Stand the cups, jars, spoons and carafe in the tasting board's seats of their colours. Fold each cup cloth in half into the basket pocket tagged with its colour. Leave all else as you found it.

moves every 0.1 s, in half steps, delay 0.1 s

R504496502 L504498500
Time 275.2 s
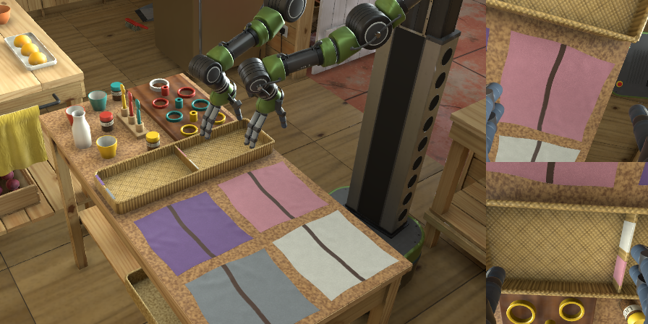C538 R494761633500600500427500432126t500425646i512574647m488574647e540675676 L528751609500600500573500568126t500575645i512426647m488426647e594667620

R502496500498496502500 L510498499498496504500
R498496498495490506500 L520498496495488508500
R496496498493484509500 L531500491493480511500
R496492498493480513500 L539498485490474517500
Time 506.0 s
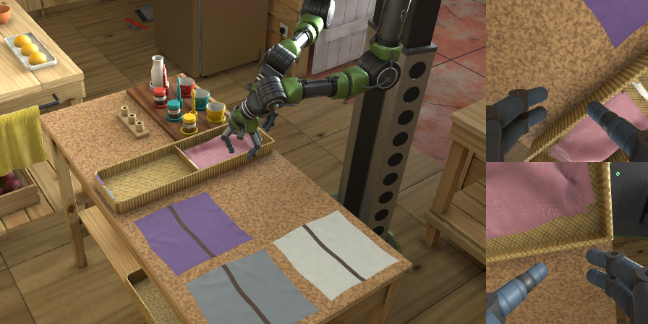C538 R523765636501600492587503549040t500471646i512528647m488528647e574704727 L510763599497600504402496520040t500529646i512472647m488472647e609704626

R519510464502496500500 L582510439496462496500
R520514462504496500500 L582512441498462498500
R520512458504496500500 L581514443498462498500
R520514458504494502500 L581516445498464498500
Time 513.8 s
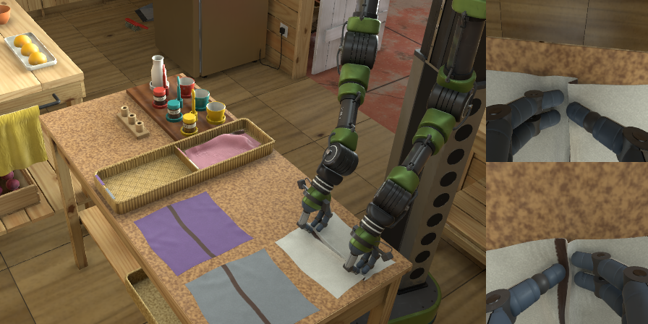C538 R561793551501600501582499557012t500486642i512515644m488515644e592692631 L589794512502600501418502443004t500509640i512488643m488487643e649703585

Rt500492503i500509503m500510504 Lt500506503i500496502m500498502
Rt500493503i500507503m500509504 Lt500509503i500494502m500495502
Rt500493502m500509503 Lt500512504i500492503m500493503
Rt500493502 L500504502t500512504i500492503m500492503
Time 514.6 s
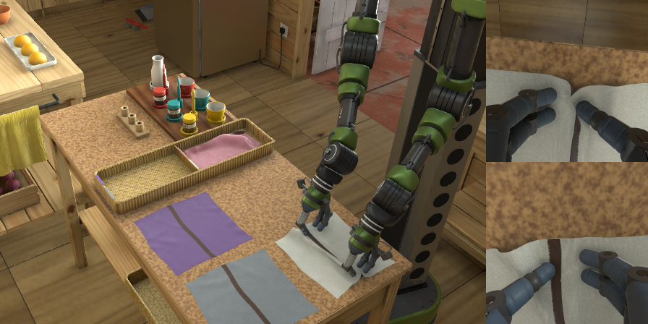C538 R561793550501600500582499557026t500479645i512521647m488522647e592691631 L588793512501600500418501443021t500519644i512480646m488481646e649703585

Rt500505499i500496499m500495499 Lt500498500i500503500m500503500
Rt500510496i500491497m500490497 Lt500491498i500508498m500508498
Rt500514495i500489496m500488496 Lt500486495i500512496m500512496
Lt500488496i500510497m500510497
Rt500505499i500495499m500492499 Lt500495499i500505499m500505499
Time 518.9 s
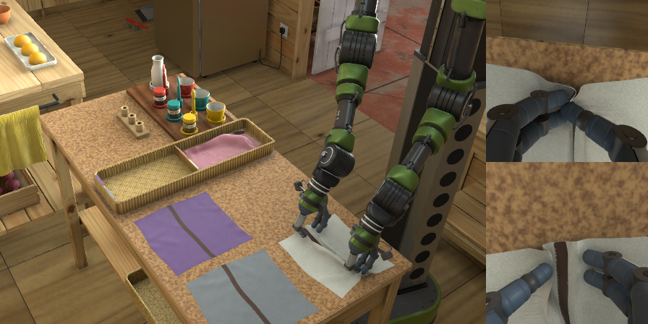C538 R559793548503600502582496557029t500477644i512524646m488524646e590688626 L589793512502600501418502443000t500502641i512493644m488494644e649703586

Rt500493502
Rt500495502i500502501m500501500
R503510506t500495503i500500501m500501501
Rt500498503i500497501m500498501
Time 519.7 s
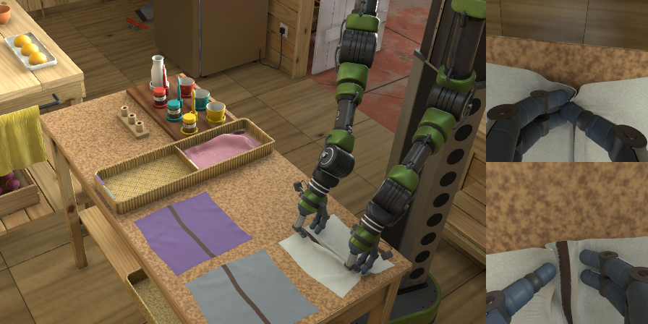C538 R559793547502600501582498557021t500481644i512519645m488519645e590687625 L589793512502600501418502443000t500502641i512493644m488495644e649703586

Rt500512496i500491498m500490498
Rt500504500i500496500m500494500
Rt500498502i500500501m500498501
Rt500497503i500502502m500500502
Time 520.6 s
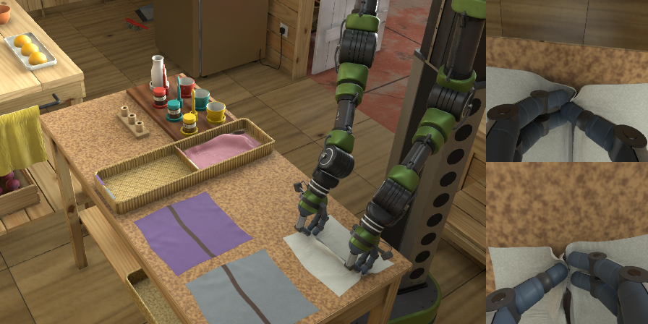C538 R559793548503600502582496557001t500492642i512510644m488511644e589687624 L589793512502600501418502443000t500502641i512493644m488495644e649703586

Rt500492503i500506502m500504502
R503506506t500490503i500507502m500506502
Rt500484503i500512502m500512502
Rt500488503i500509502m500509502
Rt500480503i500516502m500517502
R505506509t500483504i500512503m500512503
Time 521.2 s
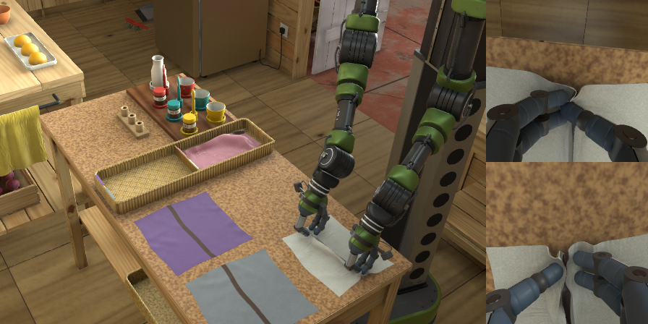C538 R559793548503600502582497557012t500486643i512516645m488516645e590687625 L589793512502600501418502443000t500502641i512493644m488495644e649703586

R505508509500500502500t500475503i500519502m500519502
R503508508t500479503i500513501m500514501
Rt500473501i500519500m500519500
R501510510t500478501i500514500m500514500
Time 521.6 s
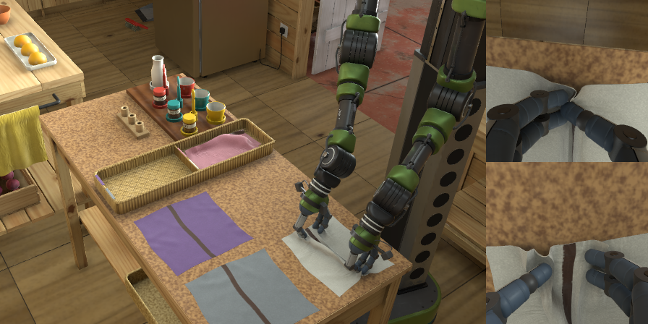C538 R560793547502600501582498557038t500474644i512529646m488529646e590687625 L589793512502600501418502443000t500502641i512493644m488495644e649703586

R501510510t500475500i500515499m500515499
Rt500476500i500513499m500513499
R501508508t500478500i500511500
Rt500479500i500511500m500507500
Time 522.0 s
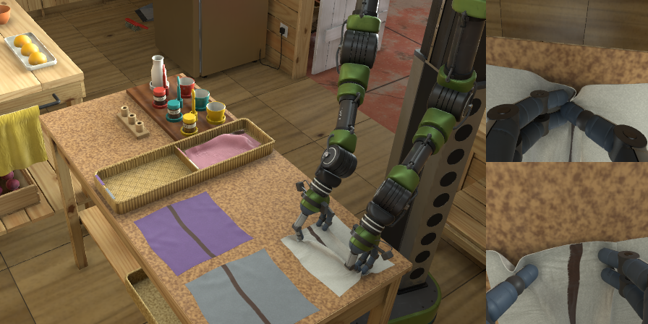C538 R560793548501600501582498557066t500460644i512541646m488545646e591688626 L589793512502600501418502443000t500502641i512493644m488495644e649703586

R501508508500500498500t500491501i500505501m500503501
Rt500509500i500494501m500493501
R499510506t500520498i500486500m500485500
Rt500526495i500482498m500481498
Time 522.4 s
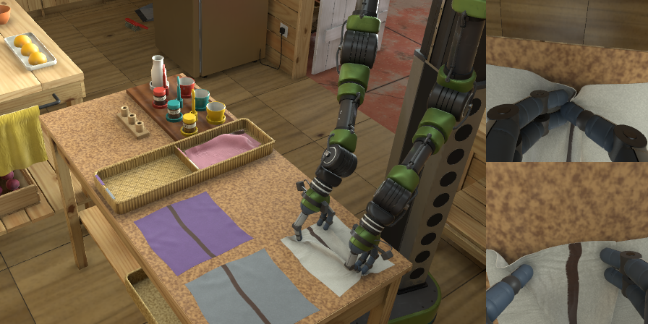C538 R560793548501600500582499558070t500456645i512541646m488545646e591689627 L589793512502600501418502443000t500502641i512493644m488495644e649703586

Rt500522496
Rt500512498m500491499
Rt500502501i500486500
Rt500498503m500499501
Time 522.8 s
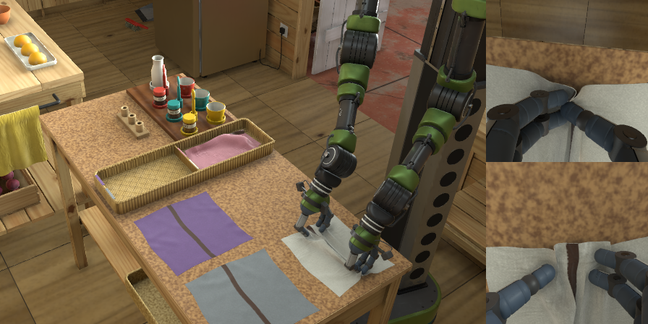C538 R561793548503600501582497557035t500480641i512536645m488528645e591688626 L589793512502600501418502443000t500502641i512493644m488495644e649703586

Rt500496503i500490501m500500501
Rt500495502m500501501
hold
Rt500495502i500491500
Rt500495502m500501501
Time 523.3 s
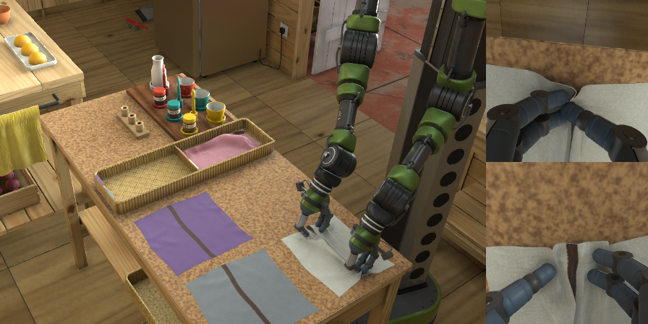C538 R560793548503600502582497557035t500479643i512534646m488528646e590688626 L589793512502600501418502443000t500502641i512493644m488495644e649703586

R499502506t500493502i500493500m500502500
R499496506t500491502i500495500m500502500
R501490508t500487502i500498500m500504500
R501482506t500490501i500499500m500502500
R505476509t500489500i500504500m500504500
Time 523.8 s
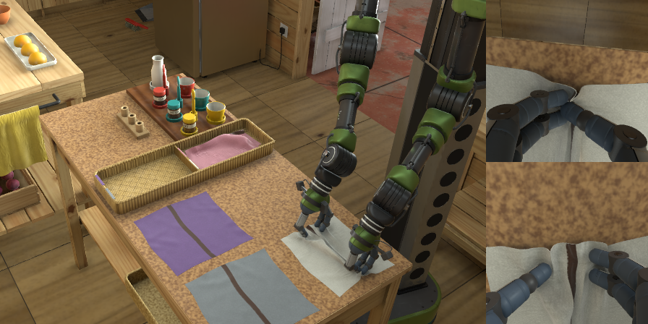C538 R560793548502600501582497557041t500473645i512531646m488530646e591690628 L589793512502600501418502443000t500502641i512493644m488495644e649703586

R507474507t500495500i500503500
R509476509t500494500i500506500m500506500 Lt500490495
R507476507t500497500
R505480507500500502500t500495500i500506500m500506500
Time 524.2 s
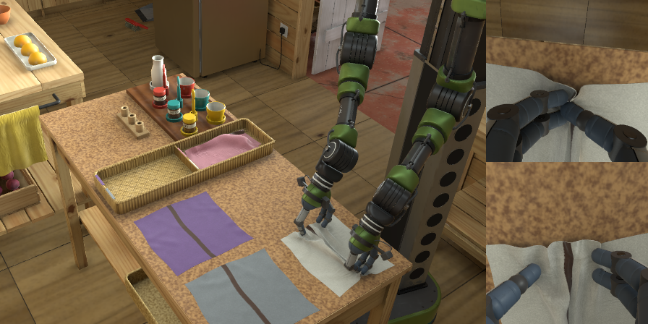C538 R561789549502600501582498557054t500463645i512534646m488534646e592692633 L589793512502600501418502443000t500502641i512493644m488495644e649703586

R504482504t500497500
hold
hold
hold
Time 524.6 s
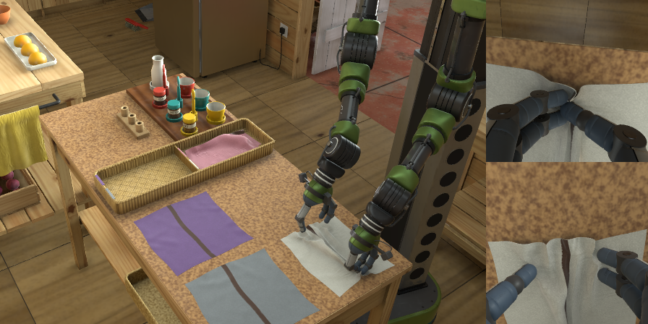C538 R562786550501600501582498557063t500459645i512539646m488540646e593694636 L589793512502600501418502443000t500502641i512492644m488495644e649703586

R502498502
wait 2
Rt500505500i500495500m500495500
Rt500509500i500491500m500491500
R502500504500500498500t500512500i500488500m500488500
Rt500512500i500488500m500488500
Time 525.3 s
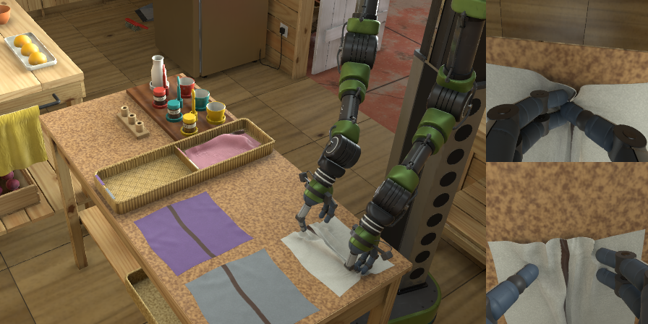C538 R562786550501600501582498557056t500463645i512536646m488536646e594694636 L589793512502600501418502443000t500502641i512492644m488495644e649703586

Rt500512500i500488500m500489500
R502500502t500502500i500498500m500499500
Rt500509498i500493499m500493499
Rt500501500i500499500m500499500
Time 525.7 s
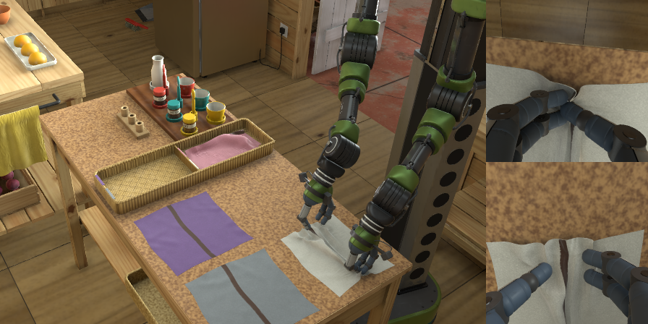C538 R562786550502600501582498557031t500476645i512524646m488524646e593694636 L589793512502600501418502443000t500502641i512492644m488495644e649703586

R502502502t500508498i500493499m500494499
R504508502t500500501i500498501m500499501
R504514504t500503499i500497499m500497499
R504518504t500510497i500492498m500491498
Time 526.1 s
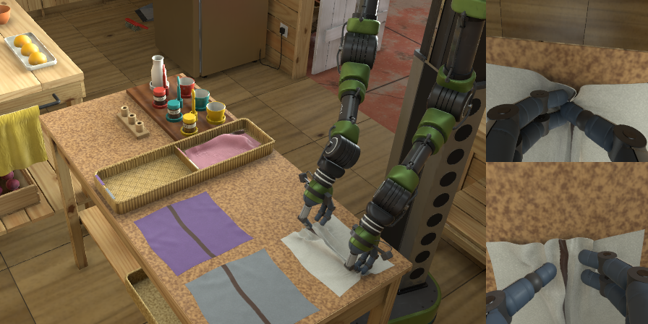C538 R562787550502600501582498557022t500481644i512519646m488521646e593694636 L589793512502600501418502443000t500502641i512492644m488495644e649703586

R502520502t500498501i500501500m500499500
R502520502t500496502m500501501
R500520502
R500520500i500502501m500502501
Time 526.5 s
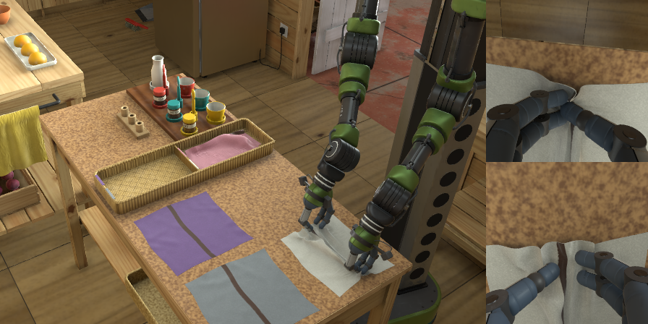C538 R562790550502600501582497557019t500482645i512518646m488518646e593693634 L589793512502600501418502443000t500502641i512492644m488495644e649703586

R500518500
R500514500
hold
hold
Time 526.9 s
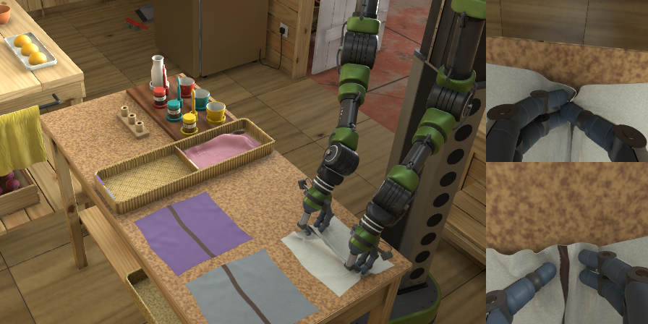C538 R562793550502600501582498557022t500481645i512520647m488520646e592691631 L589793512502600501418502443000t500502641i512492644m488495644e649703586

Rt500502499i500497499m500497499
Rt500509497i500491498m500492498
Rt500516493i500486495m500487495
R504506504t500518493i500484495m500486495 Li500512495
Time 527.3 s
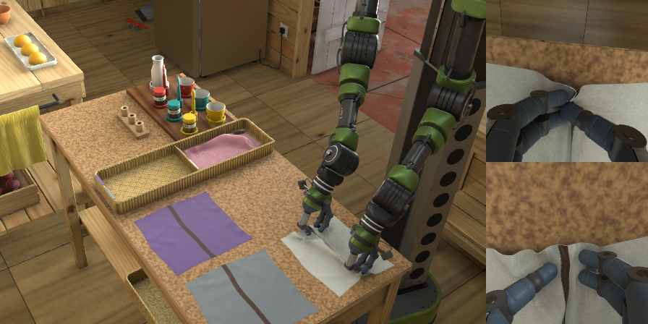C538 R562793550502600501582498557019t500483644i512520646m488517646e592691630 L589793512502600501418502443000t500502641i512492644m488495644e649703586

R502504504500500500500t500513494i500486495m500489496
Rt500507498i500491498m500492498
Lt500489495
Rt500508497m500492497
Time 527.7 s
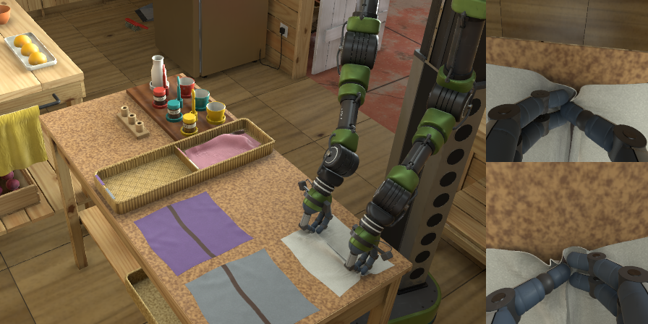C538 R562794550502600501582497557000t500495640i512508643m488508643e592690630 L589793512502600501418502443000t500502641i512493645m488495644e649703586

Rt500508497i500492497m500492497 Lm500510496
Rt500507498i500493498m500493498
Rt500505498i500494498m500494498 L500500502t500489494
Rt500504499i500495499m500494499 Li500513494
Rt500502500i500496499m500496499
Rt500500501i500498500m500497500
Rt500499501i500499500m500499500 Lm500511495
Rt500499501
Rt500505498i500494498m500494498
Rt500511495i500490496m500489496
Rt500511494i500489495m500489495
Rt500511494m500488495
R500498502t500511494i500489495 L500496502
R500494502 L500492504
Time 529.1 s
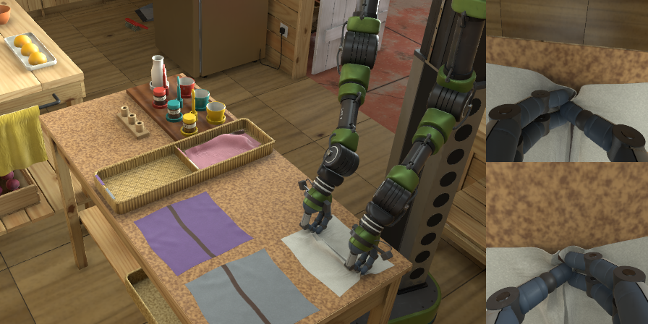C538 R562793550502600501582497557000t500496641i512506644m488507644e592691630 L588793512502600501418502443000t500502641i512493645m488495644e649703586

R502488502 L500486504
R502482502 L500482502
R502476504 L502480502
R502472502 L502478502
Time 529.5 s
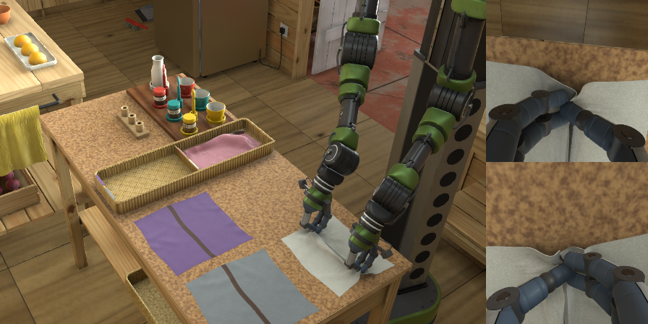C538 R562792550502600501582497557000t500497641i512506644m488506645e592691631 L588791512502600501418502443000t500502641i512493645m488496644e650703586

R502468502 L502472502
R502464502 L502466502500500502500
R502456502498500502500 L502458502
R502452502498500504500 L502454504498500502500
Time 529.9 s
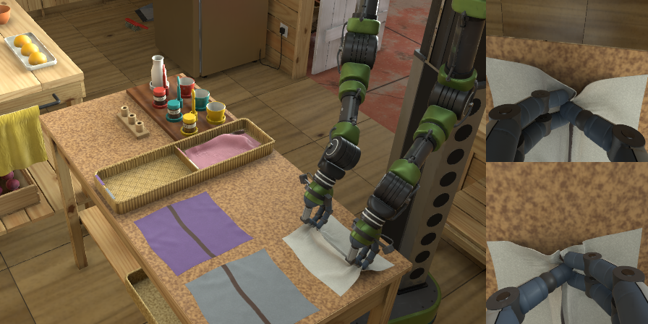C538 R562787550502600501582498557000t500497641i512506644m488506645e593693635 L588787512501600501418501443000t500502641i512493645m488496644e650703587

R504454504 L500454504
R502460502 L500460504498500502500
R502474502 L502474502
L502486502
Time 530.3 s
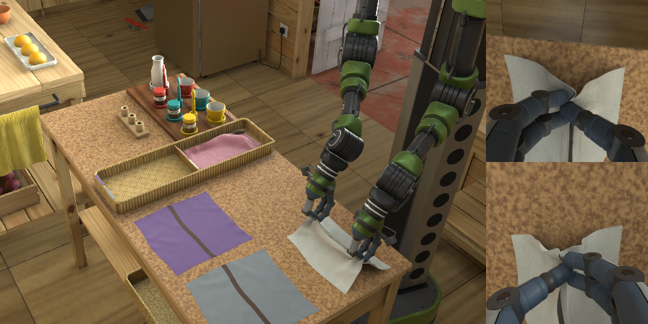C538 R563780550501600500582499557000t500497641i512506644m488506645e595696639 L588780512500600500418500443000t500502641i512493645m488496644e652702590

hold
hold
hold
hold
R502498504
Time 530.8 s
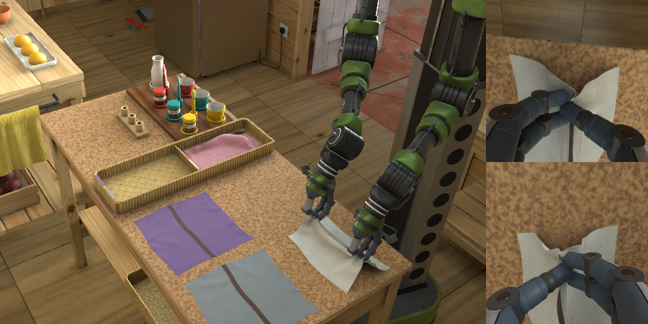C538 R562779550501600500582499557000t500497641i512506644m488506645e595696639 L588779512500600500418500443000t500502641i512493645m488496644e652702590

R502490504 L500490502
R500476504498502502500 L496474502500502500500
R500458504498504502500 L494456501500504500500
R499442506 L494442503
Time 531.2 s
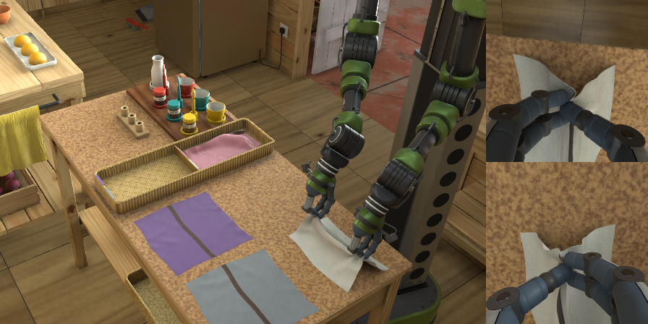C538 R562777550500600500582500557000t500497641i512506644m488506645e595696640 L588777512500600500418500443000t500502641i512493645m488496644e653702590

R499432508500506500500 L493434505500506500500
R499432508500506500500 L493432507500506500500
R499436512500508498500 L491436507500508500500
R499444514502510498500 L487442507500510500500
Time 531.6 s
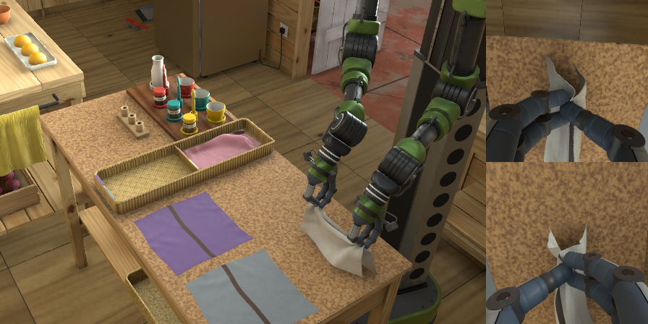C538 R562767550500600499584500554000t500497641i512506644m488506645e596697643 L587767513500600500416500446000t500502641i512493645m488496644e653702591

R496448518502512498500 L481446506500512500500
R496450520502514498500 L475450506500514502500
R494452522502516498500 L473452508500516502500
R494456522502518496500t500511495 L471454507500518502500
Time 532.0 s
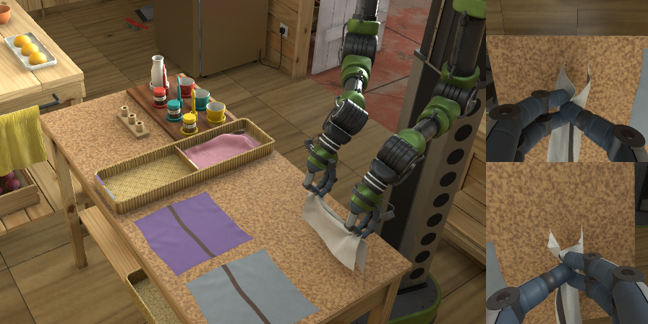C538 R561759553501600500587499549000t500497641i512506644m488506645e596698645 L584759513500600499413499451000t500502641i512493645m488496644e653702590

R494462522502516496500 L473460510500516502500
R494468518502514496500 L475466508500514502500
R497476514502510498500t500511494i500489495 L481476508500510502500
Rm500488495 L490484505
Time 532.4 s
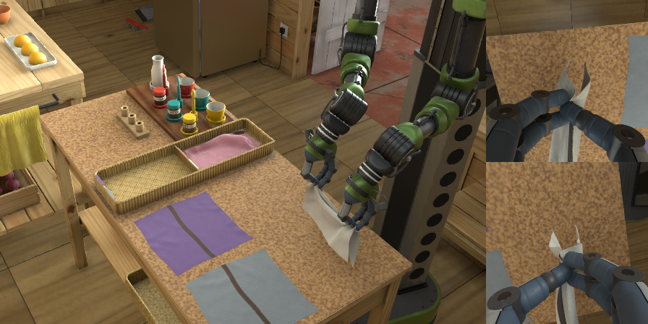C538 R560753556503600501591497541000t500497641i512506644m488506645e596699646 L579753515499600499409499459000t500502641i512493645m488496644e652702588

hold
R502498502500502500500
R502498502t500512494i500489495m500488494
hold
